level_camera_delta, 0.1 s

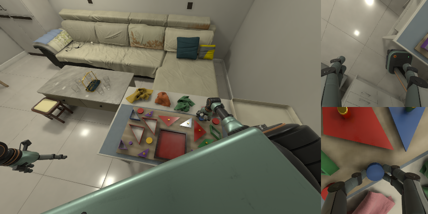R 359 823 439, -2 100 2, -77 -3 64, 33, tips 0 -25 145, 12 25 146, -12 25 146. L -573 605 69, 0 100 0, 94 0 34, 126, tips 0 75 145, 12 -74 147, -12 -74 147. Base. Head -20 56. Camera 1635, 0 83 56, 100 0 0

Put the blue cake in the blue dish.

R500496501500500500485t500507498i500495499m500495499 L500500500 B500500500
